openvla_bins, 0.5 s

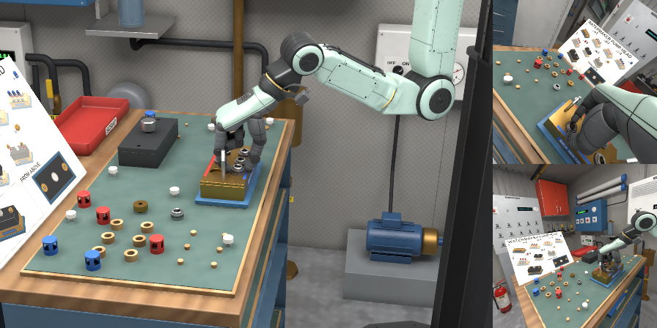R -18 2 1491, -3 90 43, -99 2 -10, 13, tips 19 34 148, 21 77 150, 9 54 76, -14 52 67. Base. Camera 720, 1 -90 -43

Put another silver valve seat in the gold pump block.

121 114 121 128 127 128 49 128 124 128 127 133 128 128 127 137 128 126 135 128 128 128
